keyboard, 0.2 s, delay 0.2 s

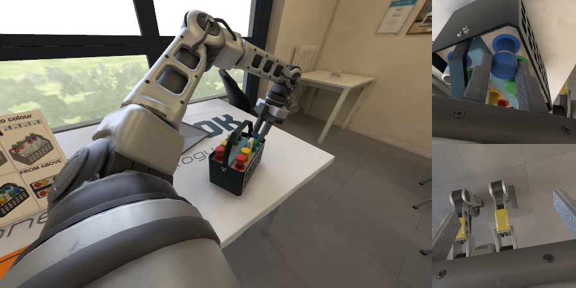R 369 145 -91, 0 100 0, 53 0 -85, 110. L 157 289 457, -29 95 -11, 34 0 -94, 29. Base. Head 58 36. Camera 1192, 0 59 81, 100 0 0

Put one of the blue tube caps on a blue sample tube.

L> d1 f3 x29
